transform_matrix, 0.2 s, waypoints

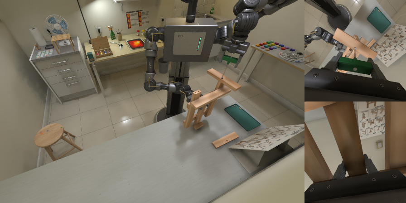R 480 116 251, 83 56 1, -56 83 0, 48. L 419 187 555, 0 1 -100, 60 80 1, 75. Base. Camera 1135 -186 975, -69 -6 -73, -7 100 -2
right matrix: 0.011 -0.559 0.829 0.480 0.008 0.829 0.559 0.116 -1.000 0.000 0.014 0.251; gripper: 0.048
left matrix: -0.804 0.595 -0.005 0.419 0.595 0.804 0.010 0.187 0.010 0.005 -1.000 0.555; gripper: 0.075
base: 0.000 0.000 0.000

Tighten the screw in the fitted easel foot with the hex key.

right matrix: 0.003 -0.559 0.829 0.480 0.000 0.829 0.559 0.115 -1.000 -0.002 0.003 0.246; gripper: 0.038
left matrix: -0.803 0.596 -0.006 0.421 0.596 0.803 0.010 0.188 0.011 0.005 -1.000 0.554; gripper: 0.065
